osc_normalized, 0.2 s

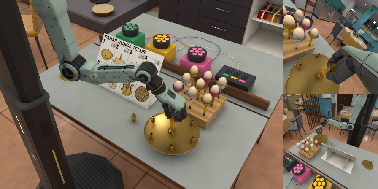R 331 -451 174, 0 0 -100, 48 -88 0, 16, tips 17 38 148, 31 73 150, 8 73 150, -13 52 68. Base. Camera -371 -978 1060, 52 54 -66, 72 -69 0

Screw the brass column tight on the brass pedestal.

[0.006, -0.002, 0.006, 0.001, -0.004, -0.167, 0.98, 0.000, 0.000, 0.000, 0.000, 0.000, 0.000, 0.000, 0.000, 0.000, 0.000, 0.000, 0.000, 0.000, 0.000, 0.000]
